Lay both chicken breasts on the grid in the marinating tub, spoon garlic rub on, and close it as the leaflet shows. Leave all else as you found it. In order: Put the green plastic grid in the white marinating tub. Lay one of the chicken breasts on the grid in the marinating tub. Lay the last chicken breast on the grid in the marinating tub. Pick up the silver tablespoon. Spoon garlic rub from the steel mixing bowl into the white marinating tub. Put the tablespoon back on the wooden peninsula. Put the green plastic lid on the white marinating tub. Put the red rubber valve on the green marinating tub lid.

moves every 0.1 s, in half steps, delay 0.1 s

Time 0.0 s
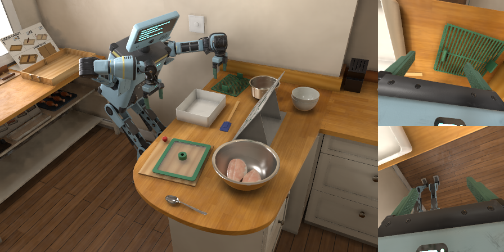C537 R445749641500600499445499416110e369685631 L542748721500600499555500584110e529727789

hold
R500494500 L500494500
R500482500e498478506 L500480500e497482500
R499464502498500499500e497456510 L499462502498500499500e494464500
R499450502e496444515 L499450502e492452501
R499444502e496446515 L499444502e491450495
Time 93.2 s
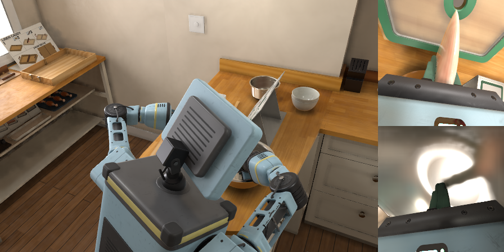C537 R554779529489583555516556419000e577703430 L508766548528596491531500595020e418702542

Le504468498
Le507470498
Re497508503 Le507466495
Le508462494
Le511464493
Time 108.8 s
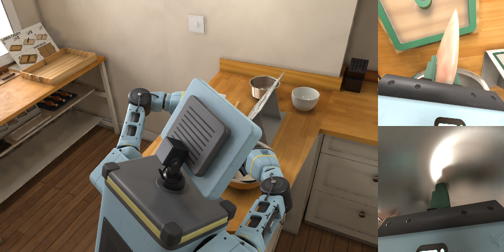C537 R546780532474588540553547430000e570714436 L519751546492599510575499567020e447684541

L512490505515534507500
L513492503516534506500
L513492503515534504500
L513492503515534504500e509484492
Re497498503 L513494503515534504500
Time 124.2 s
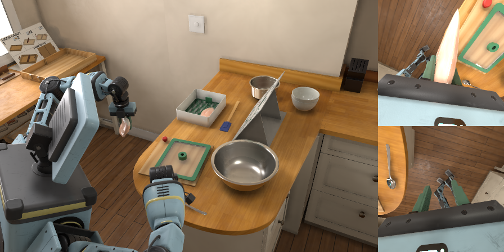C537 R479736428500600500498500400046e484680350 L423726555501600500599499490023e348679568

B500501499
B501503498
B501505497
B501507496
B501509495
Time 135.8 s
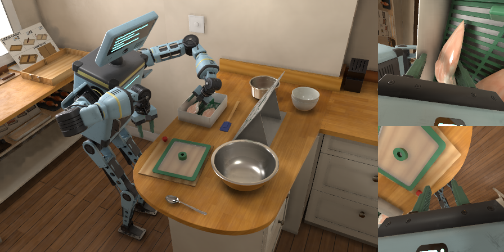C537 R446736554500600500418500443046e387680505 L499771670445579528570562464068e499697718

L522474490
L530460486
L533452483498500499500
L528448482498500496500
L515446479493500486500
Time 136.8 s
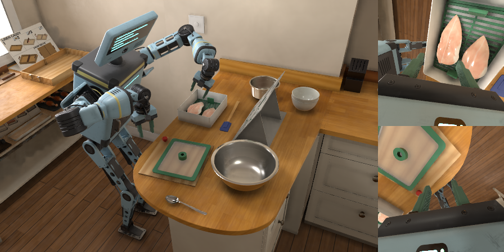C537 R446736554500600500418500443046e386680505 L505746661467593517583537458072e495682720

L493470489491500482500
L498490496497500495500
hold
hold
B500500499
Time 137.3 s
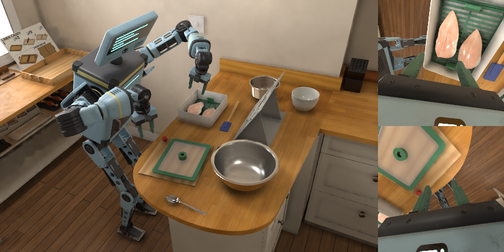C537 R446736554500600500418500443046e386680505 L504741659477597512586526456072e491677724

B501496493
B503489481
B504481468
B505475458
B506470450
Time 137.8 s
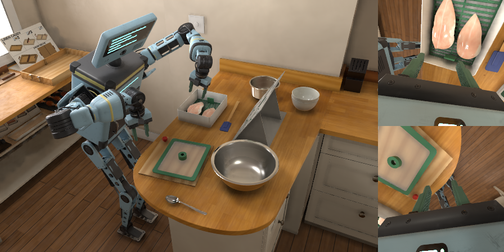C537 R439736544500600500414500449046e378680501 L504741645478597513583526450072e495677714

B506468446
B506469447
B505471451
B505475458
B504482468
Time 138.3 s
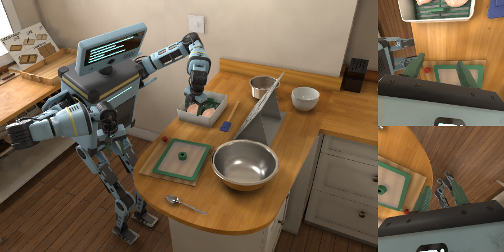C537 R414736519500600500406500466046e346680488 L498741605481597518571526435072e502677675

B502489480
B502496491
B506497489
B514492475
B523485458
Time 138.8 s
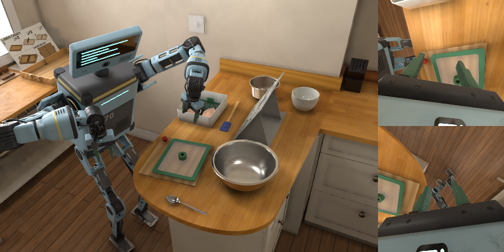C537 R406736512500600500404500473046e334680485 L495741593482597518567526430072e504677659

B531479445
B536476437
B537475433
B536475433
B534477437
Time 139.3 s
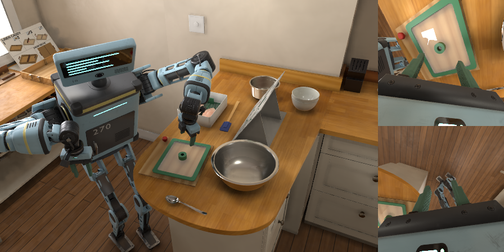C537 R386736487500600500400500495046e312680478 L492741545487597523549526417072e515677613

B530480446
B523485458
B515491473
B506496489
hold
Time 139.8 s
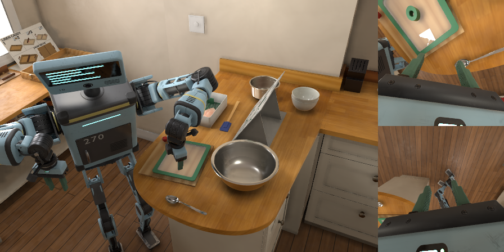C537 R368737471500600500401500512046e292680475 L482741512491596525535526410072e516677570

hold
hold
hold
hold
hold
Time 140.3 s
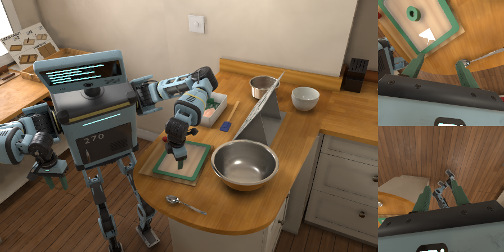C537 R369736472500600500401500511046e292680475 L482741513491597524535526410072e515677570

hold
L514516478493512505462
L526532454487526512500
L531540445487532515500
L531538445486530514500
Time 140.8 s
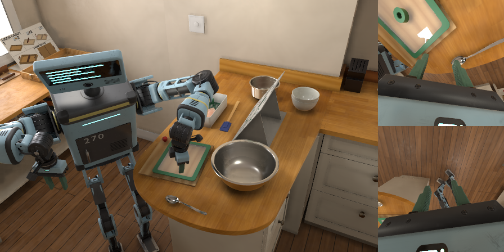C537 R369736472500600500401500511046e292680475 L486745507488597520522522405049e516681568

L530538446486530514500
L530538446487530515500
L528538448489530517500
L528536448487530518500
L528536448489530519500
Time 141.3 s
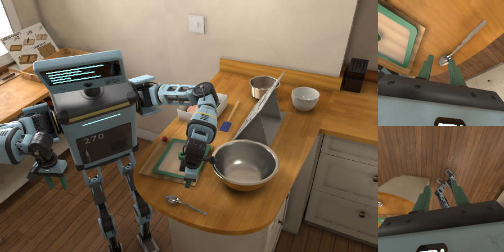C537 R369736472500600500401500511046e292680475 L494755492478597514491512401034e516691561

L528538448490530518500
L528538448491530516500
L526534451493528518500
L515520470495518512500
L505508491
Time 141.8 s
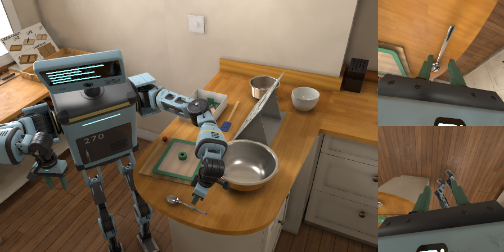C537 R369736472500600500401500512046e292680475 L501765478465593514464501407034e509704547

hold
hold
hold
hold
L487528502500510500496
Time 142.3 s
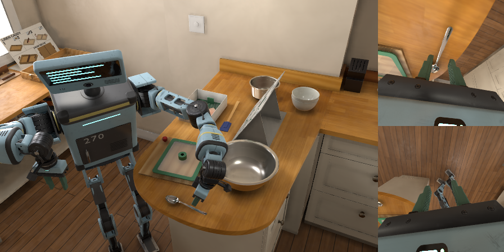C537 R369736472500600500401500511046e292680475 L502765478465593514463500407034e508705545

L476554506500518500500
L481564504500514500500
L493554502
L499538502
L500522500
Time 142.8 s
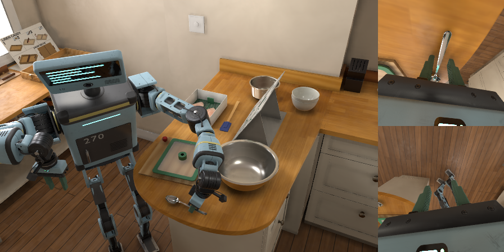C537 R369736472500600500401500511046e292680475 L498778479466593517455500411030e507711544

hold
hold
L500508500501500498470
hold
hold
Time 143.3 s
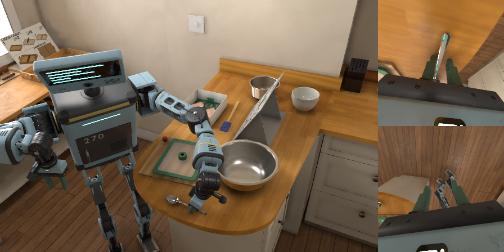C537 R369736472500600500401500512046e292680475 L498779478466593516455499411017e507712544

hold
hold
hold
hold
hold
L502478504
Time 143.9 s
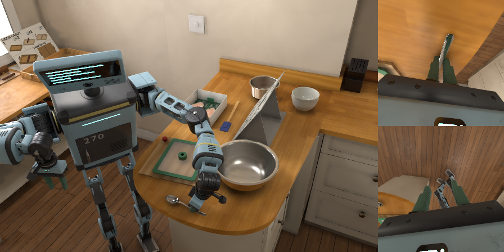C537 R369736472500600500401500511046e292680475 L498779478467593516455499411010e507712544

L502446504
L502422501498500499500e507450511
L501422508498500496500
L502422523496500492500
L507422538495500488500
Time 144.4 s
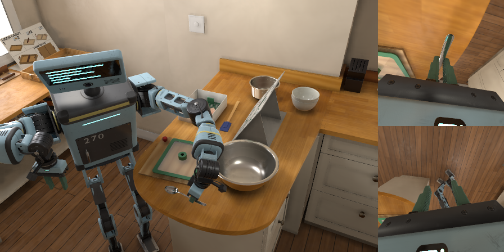C537 R369736472500600500401500512046e292680475 L498763480469594516455500411010e508703546

L511420546492500485500
L510422550492500485500
L509422552493502484500
L510422550491502482500
L510424550491500482500
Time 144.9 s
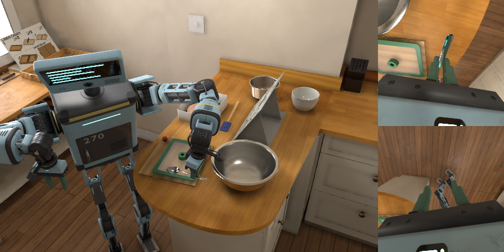C537 R369736472500600500401500511046e292680475 L501742493484598508454500411010e517689563

L511424552493500484500e508458562
L511422552493500484500
L510426547493500484500
L505454528
L502486510500500497500
